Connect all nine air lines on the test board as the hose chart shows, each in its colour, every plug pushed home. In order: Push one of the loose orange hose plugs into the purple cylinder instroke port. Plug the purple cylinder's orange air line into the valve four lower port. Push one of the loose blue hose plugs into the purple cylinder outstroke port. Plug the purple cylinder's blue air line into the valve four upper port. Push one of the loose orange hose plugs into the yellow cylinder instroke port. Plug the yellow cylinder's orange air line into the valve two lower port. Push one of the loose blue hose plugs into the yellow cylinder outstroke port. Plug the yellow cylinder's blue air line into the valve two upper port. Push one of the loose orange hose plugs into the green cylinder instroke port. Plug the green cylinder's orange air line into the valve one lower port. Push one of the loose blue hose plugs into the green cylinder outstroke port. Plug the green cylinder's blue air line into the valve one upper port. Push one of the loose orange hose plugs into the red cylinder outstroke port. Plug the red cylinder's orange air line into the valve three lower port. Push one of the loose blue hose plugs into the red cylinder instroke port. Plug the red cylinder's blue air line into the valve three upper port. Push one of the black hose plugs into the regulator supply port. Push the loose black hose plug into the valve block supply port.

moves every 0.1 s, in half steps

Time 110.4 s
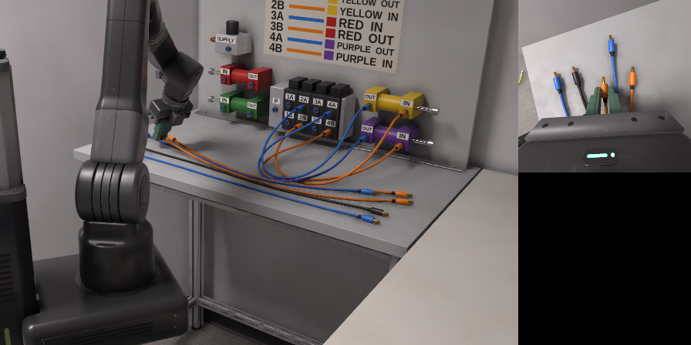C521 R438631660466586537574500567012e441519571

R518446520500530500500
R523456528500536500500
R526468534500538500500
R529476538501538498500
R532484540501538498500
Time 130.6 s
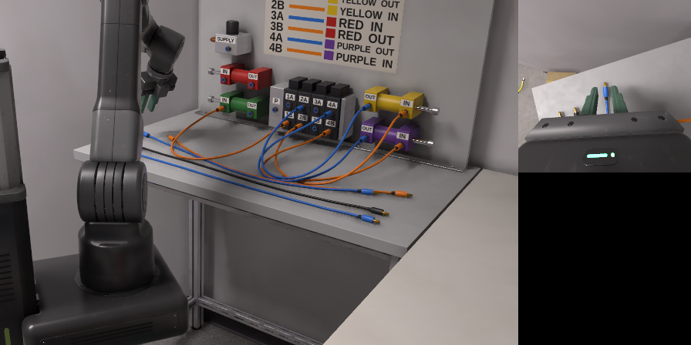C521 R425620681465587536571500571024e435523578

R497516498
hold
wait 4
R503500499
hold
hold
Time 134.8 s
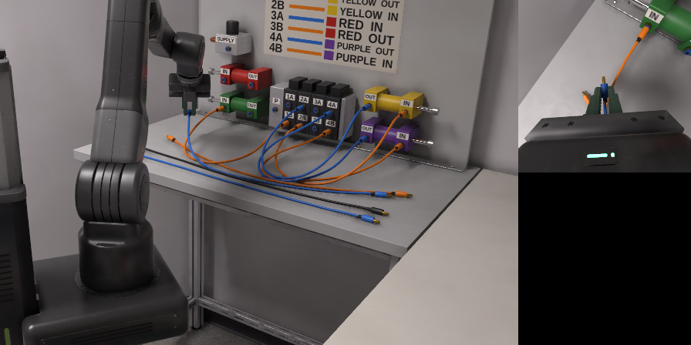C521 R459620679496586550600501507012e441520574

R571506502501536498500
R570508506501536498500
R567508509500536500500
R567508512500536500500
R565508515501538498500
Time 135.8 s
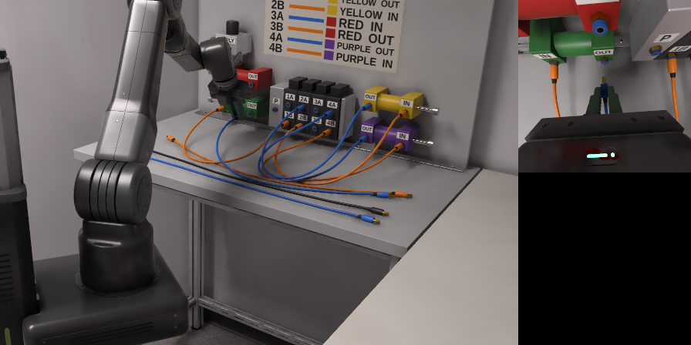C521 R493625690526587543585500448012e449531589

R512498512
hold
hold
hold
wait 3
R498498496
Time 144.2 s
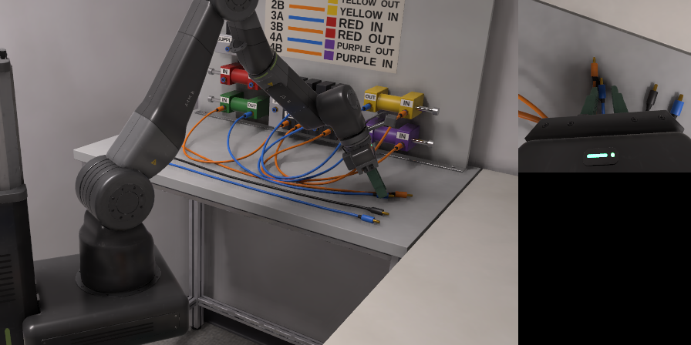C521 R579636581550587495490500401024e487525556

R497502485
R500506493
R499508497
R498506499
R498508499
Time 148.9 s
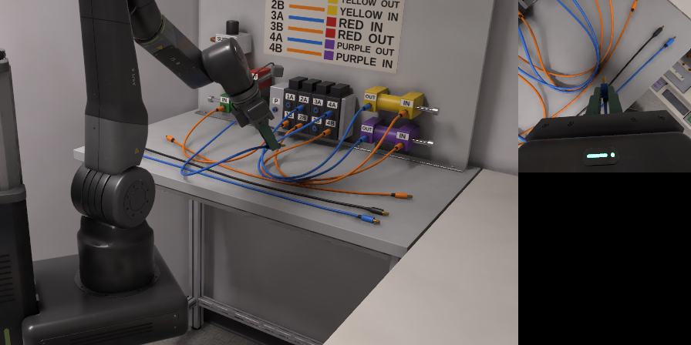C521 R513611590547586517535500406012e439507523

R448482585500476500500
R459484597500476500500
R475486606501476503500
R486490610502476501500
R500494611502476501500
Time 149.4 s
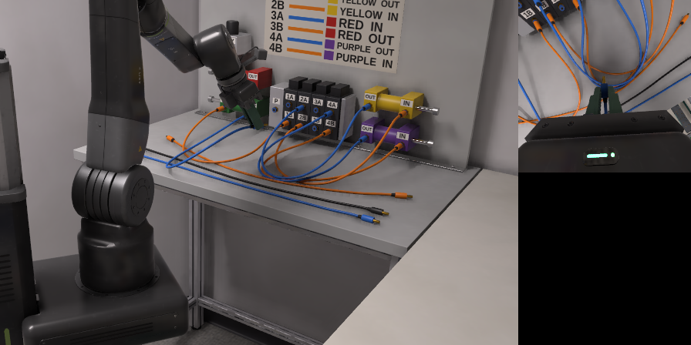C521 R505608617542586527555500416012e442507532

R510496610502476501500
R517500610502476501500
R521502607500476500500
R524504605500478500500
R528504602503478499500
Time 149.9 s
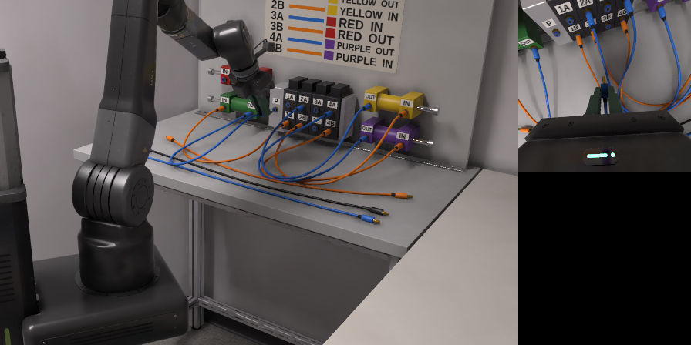C521 R511609646535587535571500430012e449512554

R528506602503476499500
R529508601500476500500
R533512594500480500500
R533514582503484499500
R528510558503488499500
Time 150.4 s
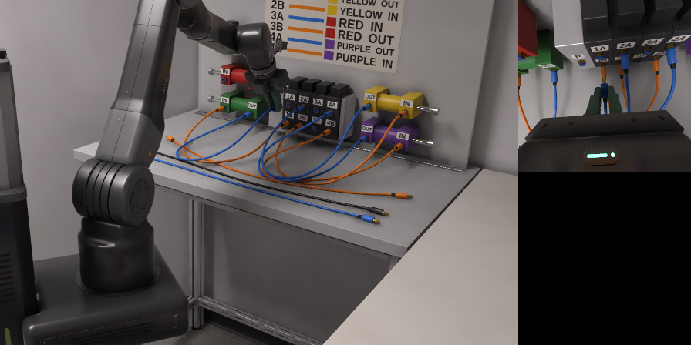C521 R519612672528587542583500445012e458522574

R519506534
R508502514
R501498503
hold
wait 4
R500498496
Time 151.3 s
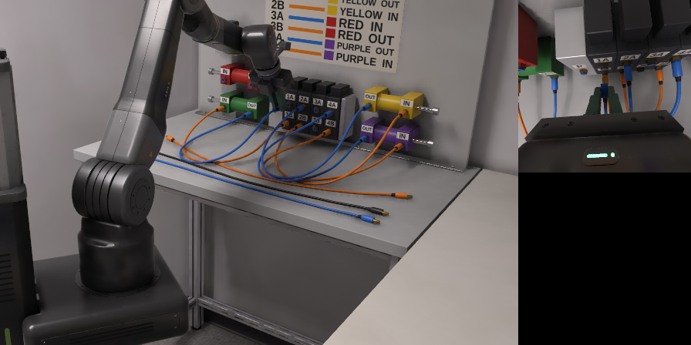C521 R521613675527586542584500446012e460525578

hold
hold
hold
R500496500
R502496504
R506496506
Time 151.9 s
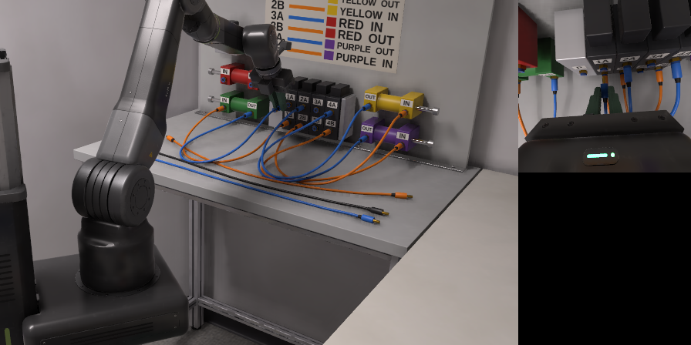C521 R521613676527587542584500446012e460526579

R508496507
R506496506
R506498506
R505498507
R505498507
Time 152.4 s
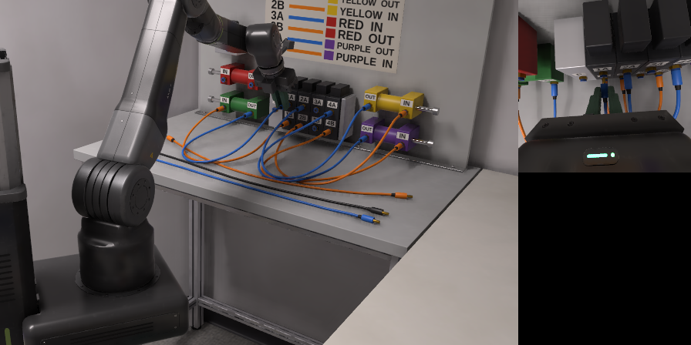C521 R523613678527587542584500446012e461527581

R505498507
R507498509
R507498511
R508498510
R509498512
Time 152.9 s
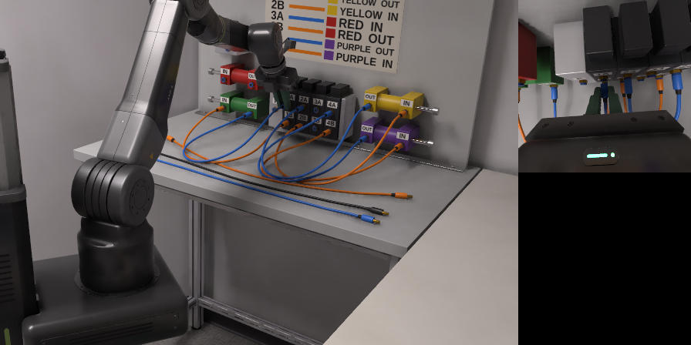C521 R524613680527587541584500446012e462529583

R510498515
R509498512
hold
hold
R502498504
R500498500504500498514
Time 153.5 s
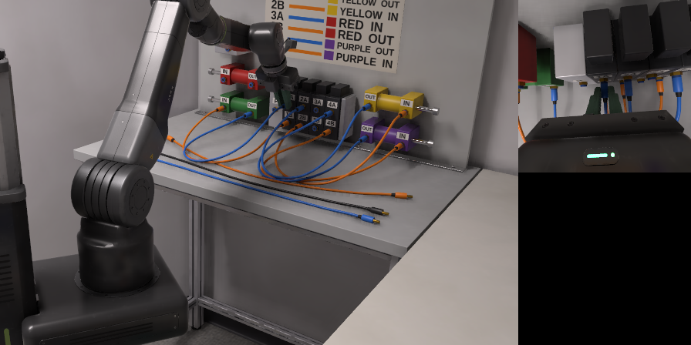C521 R525613681527587541584500446012e463530583

R498498499503500499512
hold
hold
R500496496
R495486488501498498500
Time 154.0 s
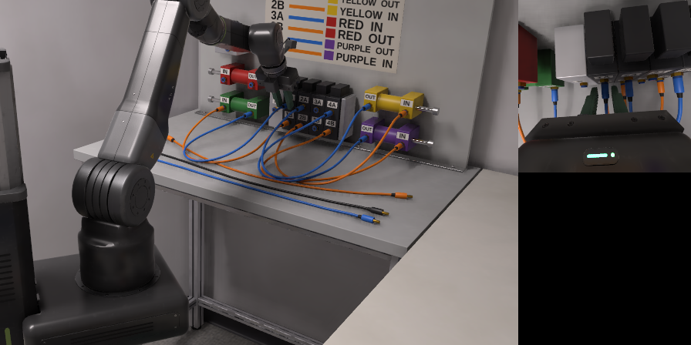C521 R525613681527587542584500446024e463529583

R488472481500494500500
R473454475500488500500
R457444470500480500500
R436444472500472500500
R423452473500466500500
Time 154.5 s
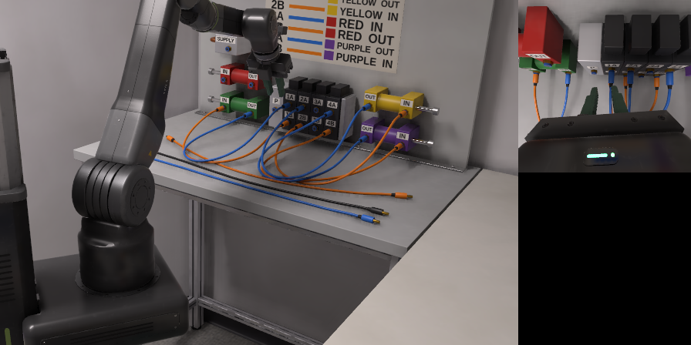C521 R516601675521586546591500459024e458522573

R413464479500464500500
R408474483500464500500
R401484486500464500500
R401494486499464502500
R401504491499464502500
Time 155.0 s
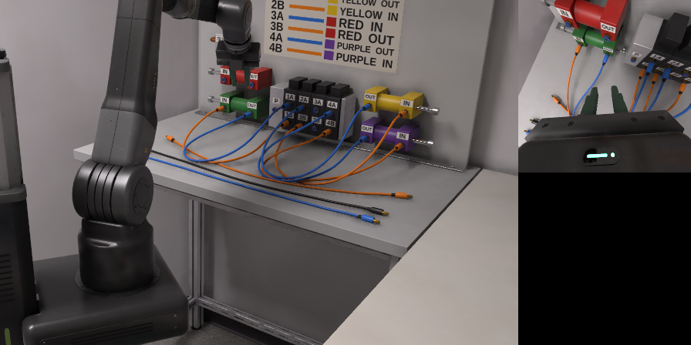C521 R490596671505586550600500491024e449515562

R402510498500464500500
R403514503500464500500
R406520503501462503500
R408530502501462503500
R412540500500464500500
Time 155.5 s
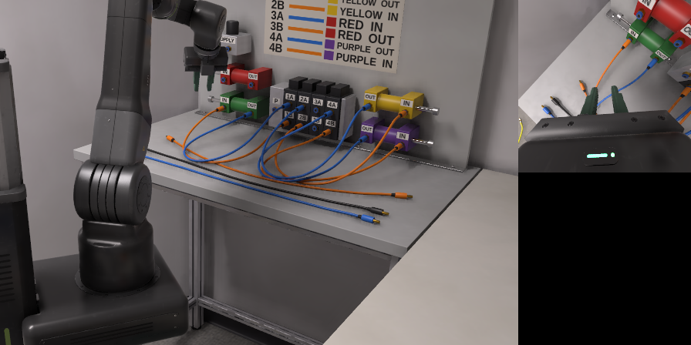C521 R464601671487586549597500526024e444514561

R417548500500464500500
R425554502499464502500
R440560504499468502500
R457564507500472500500
R475552504502480501500
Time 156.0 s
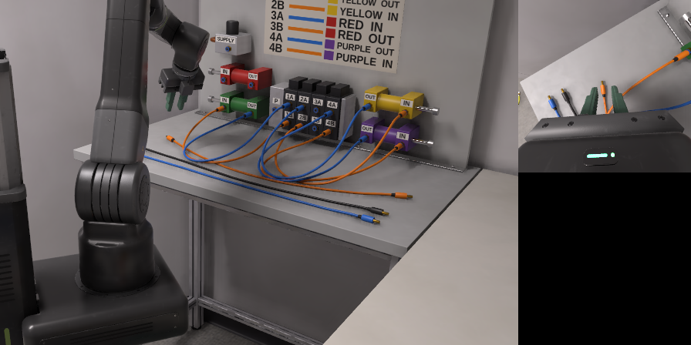C521 R446617673473587542584500554024e441518570

R488536500502490501500
R497516498500496500500
hold
R501498498
hold
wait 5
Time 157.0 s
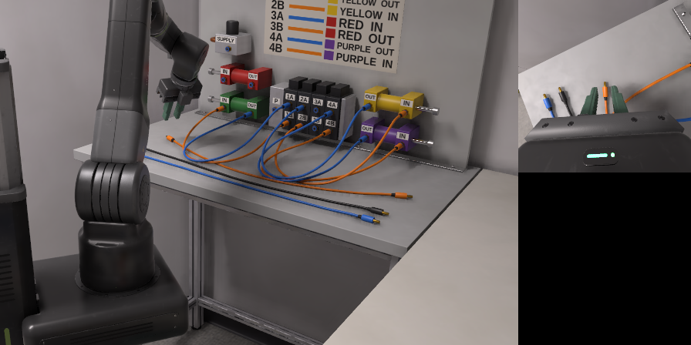C521 R444622673471587541581500558024e442520573

R501518498
R501536498
R501552498500502500500
R499556497
R499548497500502500500
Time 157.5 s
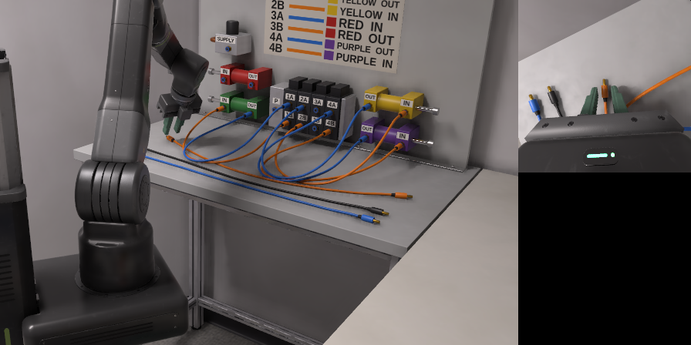C521 R444634673471587541582500558024e442523578

R499530497
R500518496
R499512497
R499508497
hold
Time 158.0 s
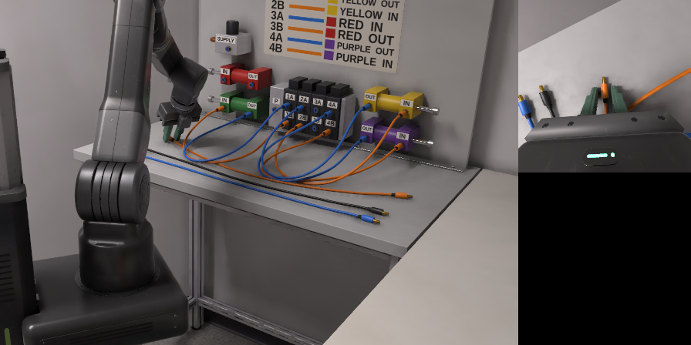C521 R444638673471587541582500557024e442525581

hold
R501500498500500500476
hold
hold
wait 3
R501498498
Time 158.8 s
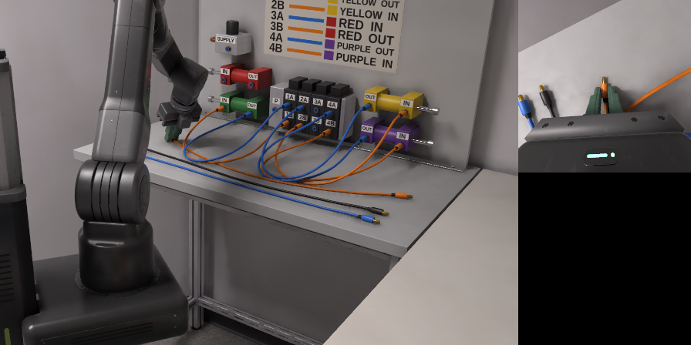C521 R444638673471587541582500557012e442525581

R501486498500502500500
R504470500500508500500
R511448502502518501500
R518434501500526500500
R527432502500532500500
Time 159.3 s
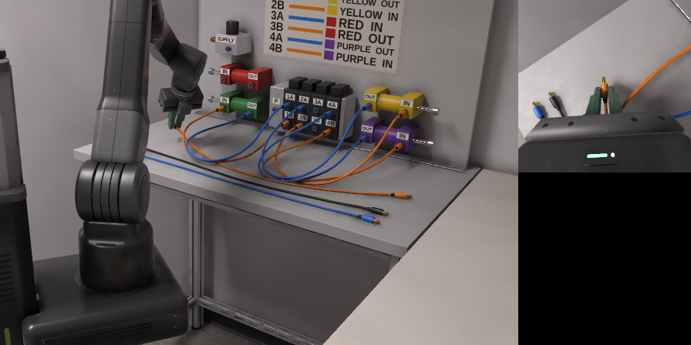C521 R447626673478587545590500544012e441521575

R537438503500536500500
R546444504500540500500
R554450506501540498500
R559458509501540498500
R564462510500540500500
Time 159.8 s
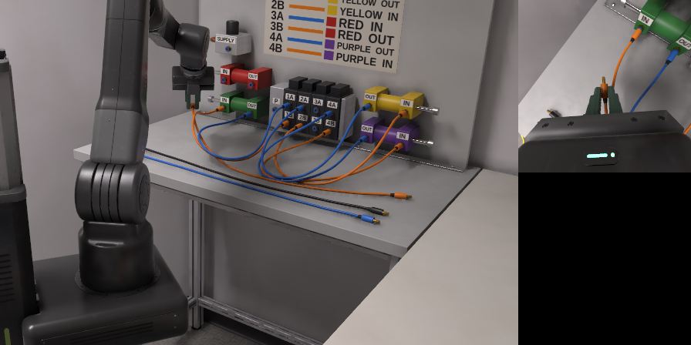C521 R461613676495587550600500509012e442517568

R565468512500538500500
R564472514501538498500
R565474515501540498500
R567474516500540500500
R567478523500538500500
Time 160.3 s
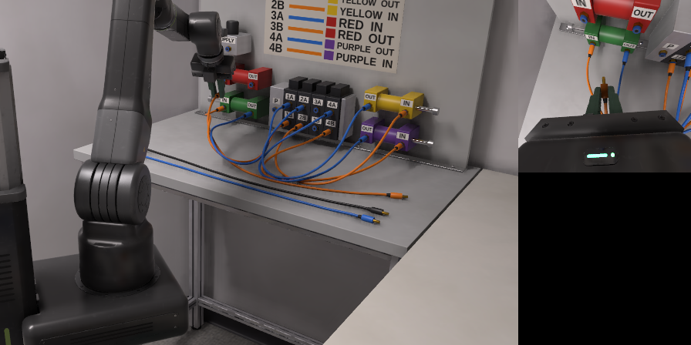C521 R479606680513587548596500472012e444518570

R565484531500538500500
R562488536501536498500
R556490540501532498500
R541492538500522500500
R525496529500512500500
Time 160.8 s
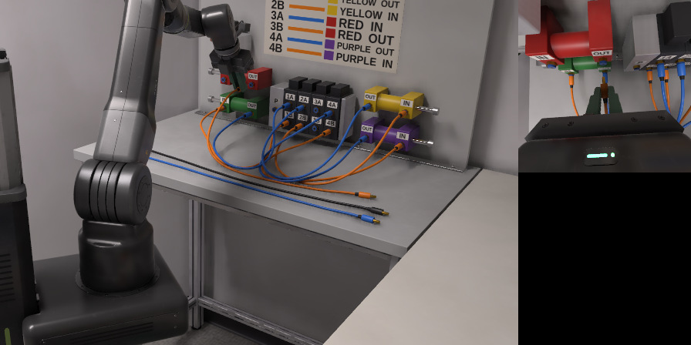C521 R493604691526587542585500447012e448525582

R512498514
hold
hold
hold
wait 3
R498498496
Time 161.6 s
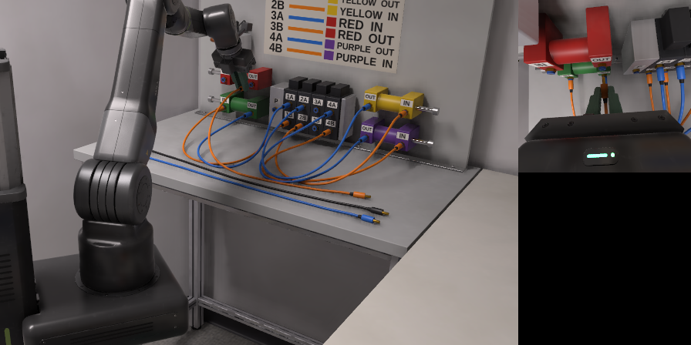C521 R494604692527587542584500446012e449527584

hold
hold
hold
R500496500
R502496504
R505496507
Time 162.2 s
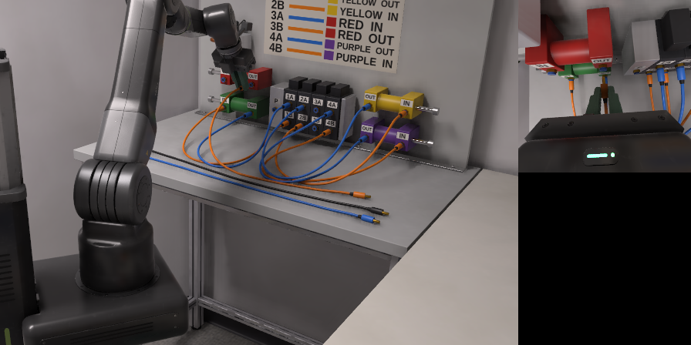C521 R495603693527587542584500446012e449527584

R507496509
R508496507
R506496506
R505496507
R505498507
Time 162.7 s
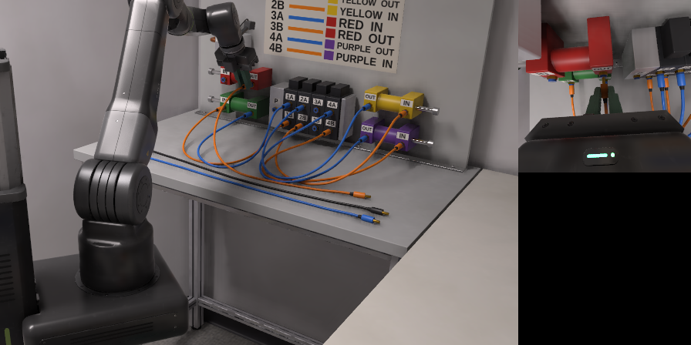C521 R496603695527587542584500446012e450529586

R505498507
R507498509
R508498510
R508498510
R507498511
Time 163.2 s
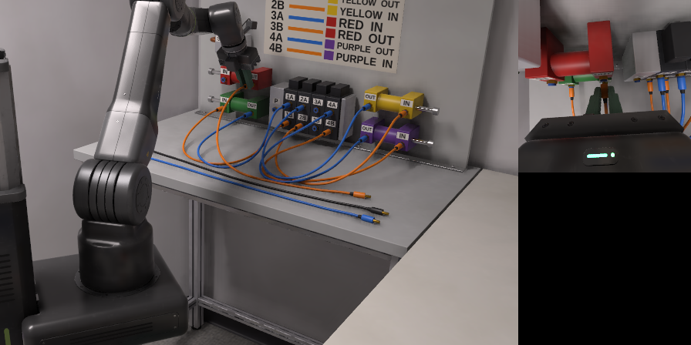C521 R497603697526587541584500446012e451531589

R510498515
R510498515
hold
R508498510
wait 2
R502496504
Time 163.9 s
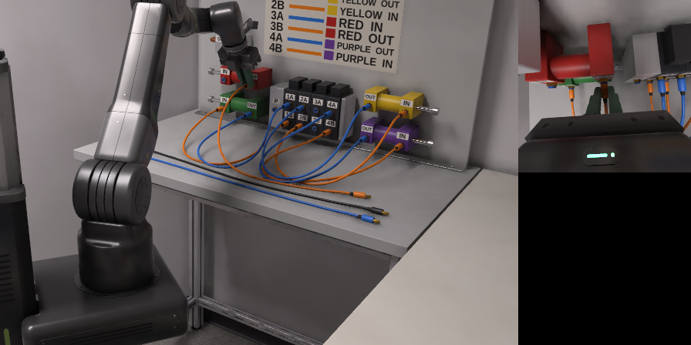C521 R498603698526588541584500446012e451532590

R499496497505500499514
R499496497504500498512
R499496497
hold
hold
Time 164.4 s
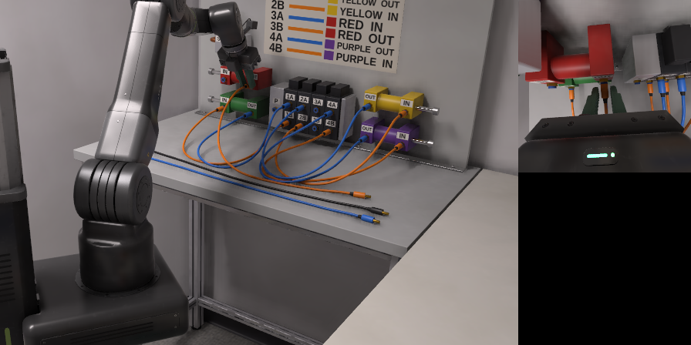C521 R498603698527587542584500446024e451531589

hold
R499496495
R498488487502502501500
R498476476502504501500
R506468455500510500500
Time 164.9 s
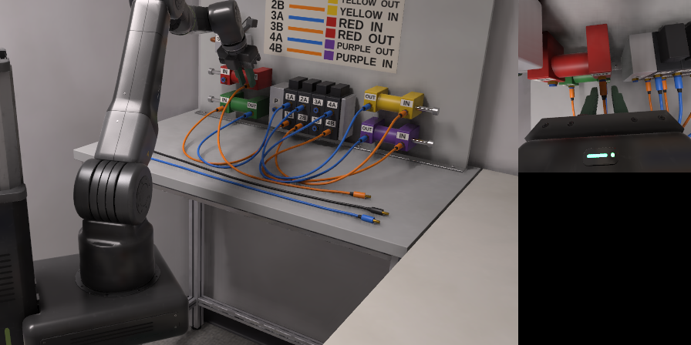C521 R498601695527586542583501445024e450529586

R515466435500516500500
R527474418500522500500
R537486408500528500500
R546498406500530500500
R551502409498530499500
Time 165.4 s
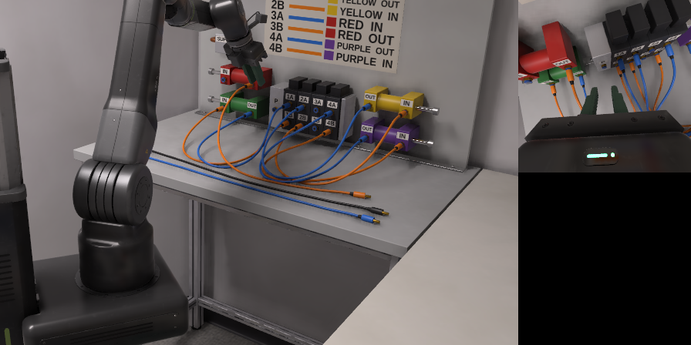C521 R506596674536586536570501428024e450520572

R552504408498530499500
R551508405500530500500
R552510403500530500500
R554508404500532500500
R551506405498532499500
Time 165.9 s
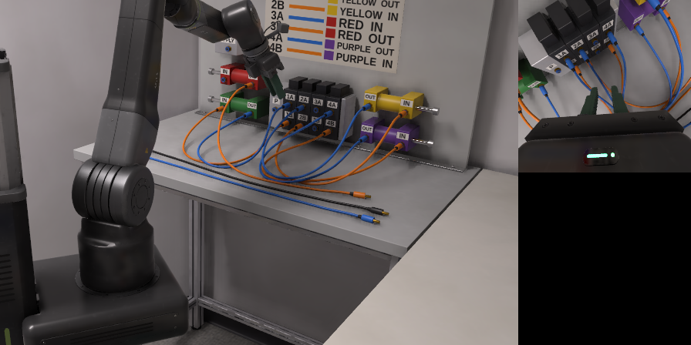C521 R521598649544586524547501412024e452515560

R549504404498530499500
R550506402500530500500
R554510404500530500500
R556516405498530499500
R555520407498530499500
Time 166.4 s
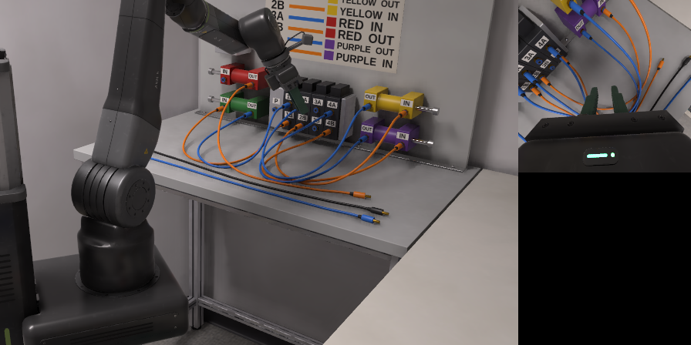C521 R535601623549586510520500402024e454512552

R554522409500530500500
R553522413500530500500
R555528414500530500500
R556532417500530500500
R558536421498530499500
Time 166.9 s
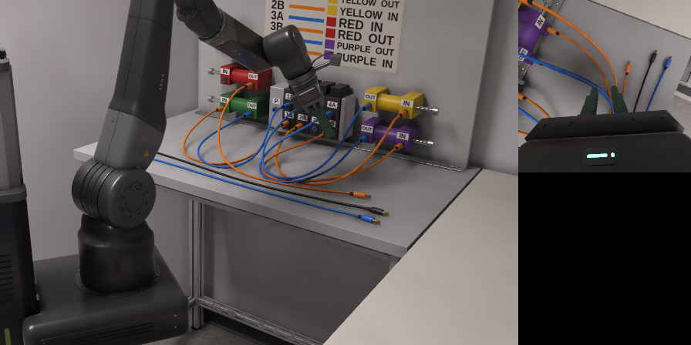C521 R550609600550587497492501400024e461513550

R558540425498530499500
R555544430500528500500
R548544438500524500500
R533536455500516500500
R520526474498508499500
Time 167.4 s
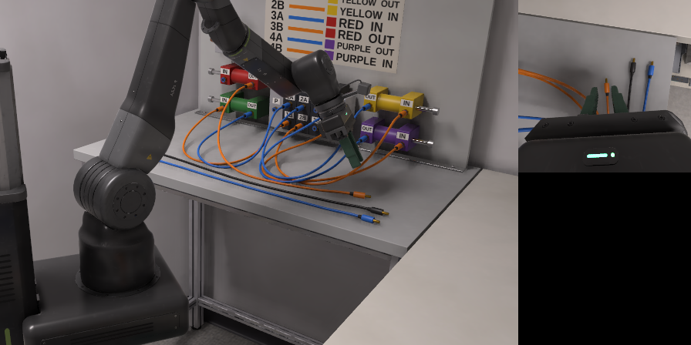C521 R564620583547587485469500405024e472517552

R507512488499504497500
hold
R498498499500500500500
hold
R498498499
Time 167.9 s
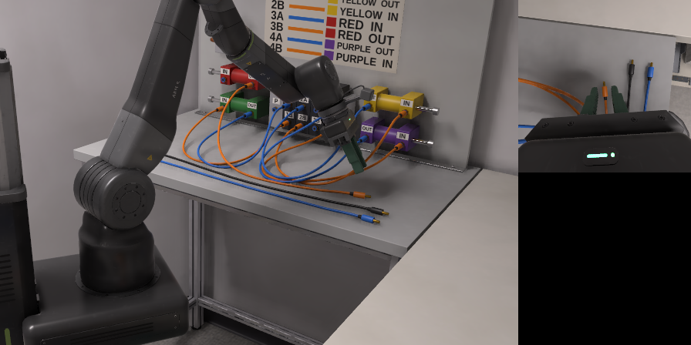C521 R565622582547587484468500405024e474518553

hold
hold
R498516499
R500536500
R502550501500502500500
R502554501
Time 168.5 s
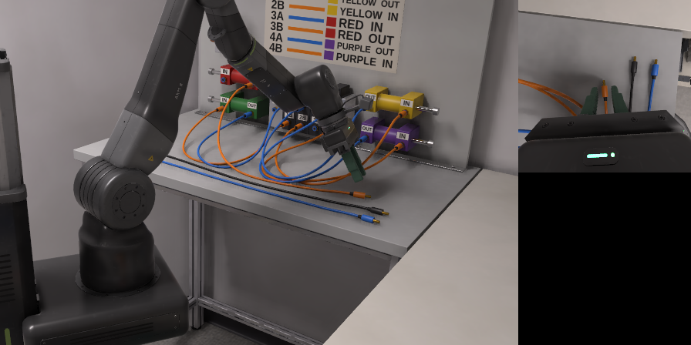C521 R565629582547586483467500406024e477520556

R500546500
R498532499
R498518499
R498510499
R498506499
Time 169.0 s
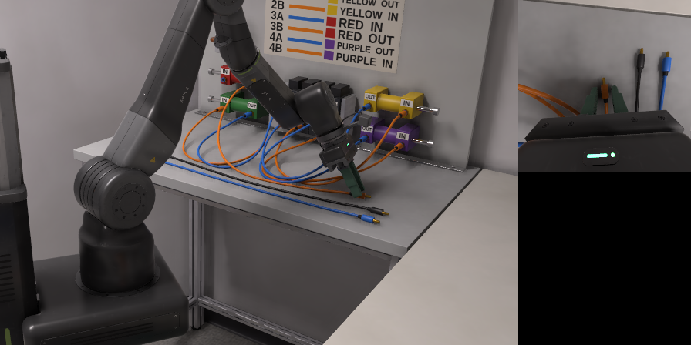C521 R566637582547586483467500406024e481523559

R498504499
hold
hold
R498498499500500500476
hold
hold
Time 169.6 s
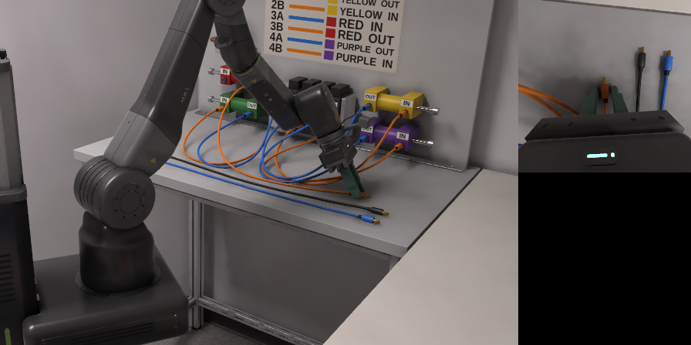C521 R566638582547587483467500406016e481523559

hold
R497496498
R495484497
R489468498501496498500
R476444498501490498500
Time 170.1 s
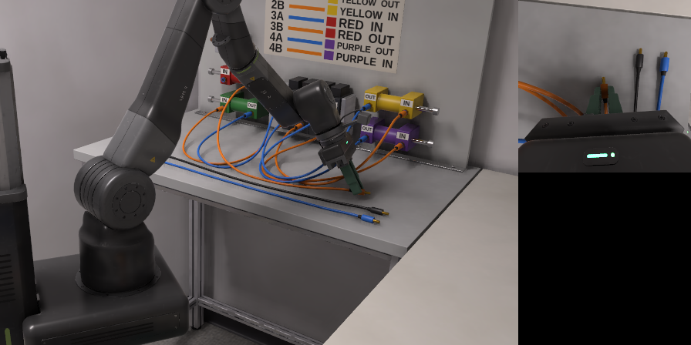C521 R565634582548586484468500405012e479521557

R456428495500484500500
R434430494500478500500
R415444492500474500500
R403458492499472502500
R396470495501472503500
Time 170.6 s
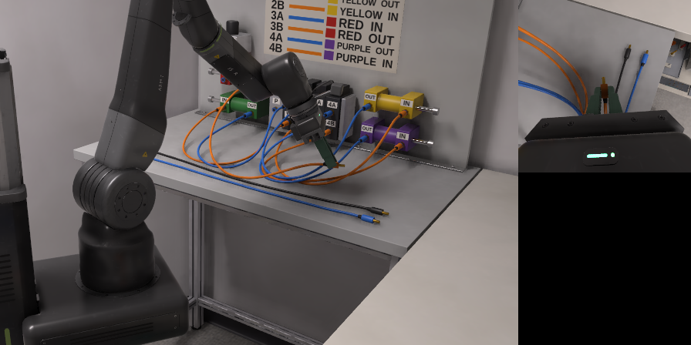C521 R546618581551586494489500401012e458511543

R394480503501472503500
R393484512500472500500
R395488529500472500500
R403490547501472503500
R419492566501472503500
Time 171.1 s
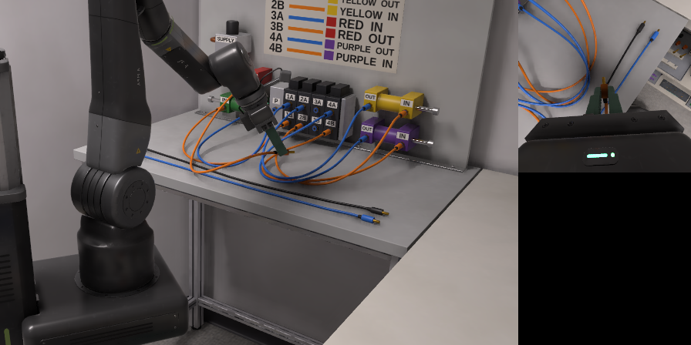C521 R518614586550586508515500401012e442507528

R436492581499472502500
R462490596499472502500
R487486606502472501500
R511482608502472501500
R528482607502472501500
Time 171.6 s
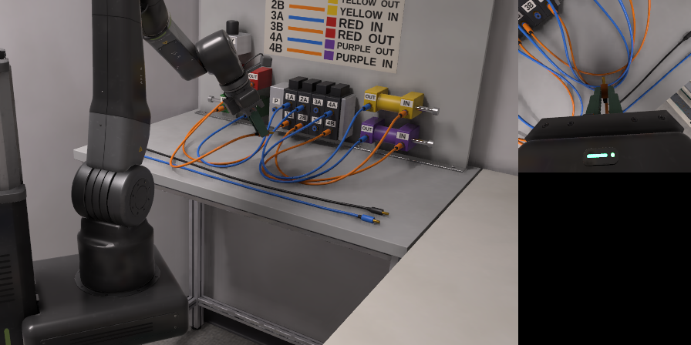C521 R510610612546586520540500408012e443508536

R541480600502472501500
R549480594500472500500
R556480591501474498500
R561484589501472498500
R563496586500472500500
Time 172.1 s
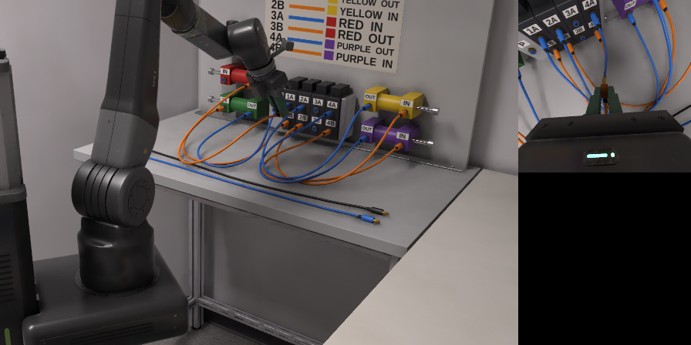C521 R523606638539587531562500422012e453513554

R560510584500472500500
R554532578503472499500
R546552568503472499500
R537568552501476498500
R526572538500480500500
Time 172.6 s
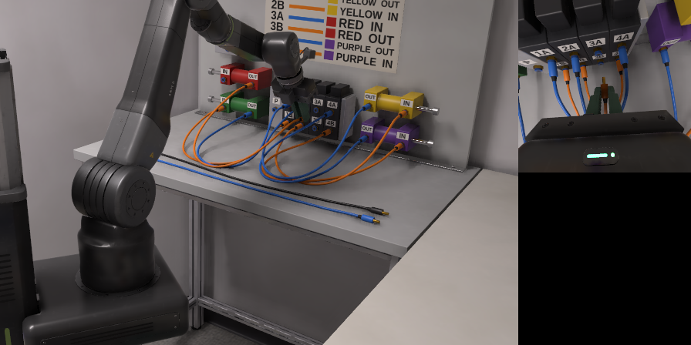C521 R537617658530587540580500440012e466523572

R517554526500486500500
R510532515501492498500
R502514504503496499500
hold
R499498497500500500500
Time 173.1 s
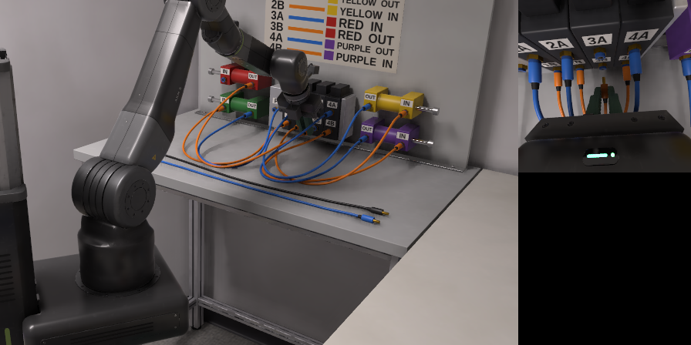C521 R540626663527586543584500446012e471528578

hold
hold
hold
R501498503
R505498507
